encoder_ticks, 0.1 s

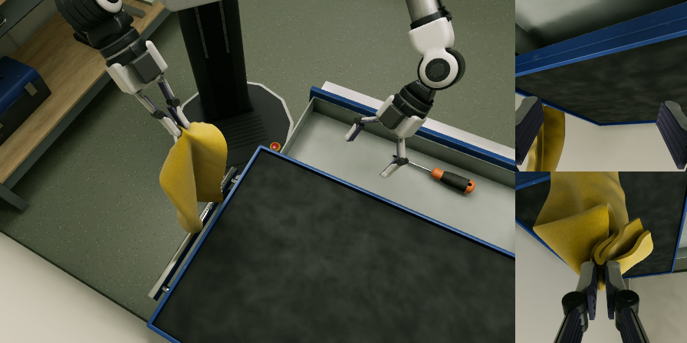R joints 153 -3 92 33 -34 -51, 669 -163 1230, 49 28 -82, -49 87 0, 7. L joints 119 6 62 42 -56 -101, 738 179 1049, 19 -59 -79, 95 31 0, 96. Torso joints 700. Camera 1087 -117 1766, -47 9 -88, 28 96 -5
3793,2010,3090,2429,1656,1473,7,3404,2117,2748,2531,1409,894,96,700

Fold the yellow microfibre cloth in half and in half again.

3778,1972,3070,2459,1661,1491,7,3404,2118,2748,2531,1409,894,96,700
